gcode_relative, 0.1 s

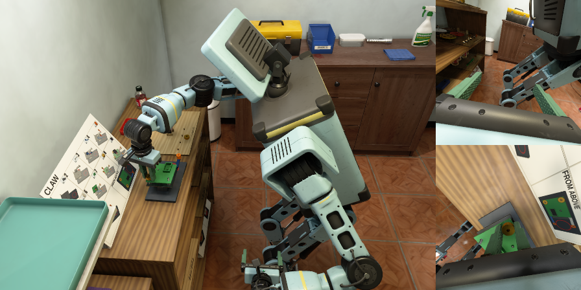R 574 87 956, -1 0 -100, 92 -40 -1, 25. L 166 287 753, -8 -96 -27, -100 8 1, 110. Base. Camera 260 990 1839, 5 -77 -63, -100 -2 -4

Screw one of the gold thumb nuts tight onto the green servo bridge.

T1 G91 G1 X0.0 Y0.1 Z0.0 A-0.2 B0.1 C-0.4 S38.9
